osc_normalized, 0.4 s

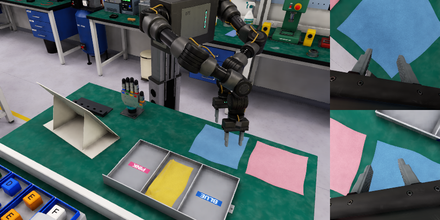R 639 -213 108, 21 -14 -97, -56 -83 0, 55. L 493 -114 108, 21 -15 -97, -56 -83 0, 55. Base. Camera 1089 -1014 924, -62 52 -59, 64 77 1

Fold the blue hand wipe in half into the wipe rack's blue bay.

[-0.131, -0.087, -0.104, 0.000, -0.001, -0.288, -0.10, 0.035, 0.063, -0.117, 0.002, 0.000, -0.292, -0.07, 0.000, 0.000, 0.000]
